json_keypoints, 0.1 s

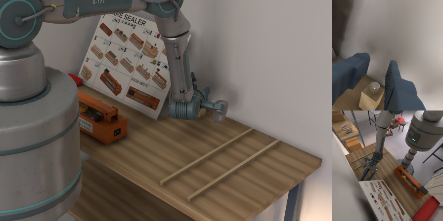R 765 130 88, 83 51 -24, 52 -85 -1, 29. Base. Camera -418 -1043 895, 58 67 -47, 77 -64 4
{"arm": {"points": [665.9, 69.1, 115.8, 752.5, 151.1, 87.7, 778.2, 108.9, 87.5]}, "base": [0.0, 0.0, 0.000]}

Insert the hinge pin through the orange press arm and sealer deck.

{"arm": {"points": [665.9, 70.9, 107.2, 754.4, 149.9, 79.1, 776.5, 113.7, 78.9]}, "base": [0.0, 0.1, 0.000]}
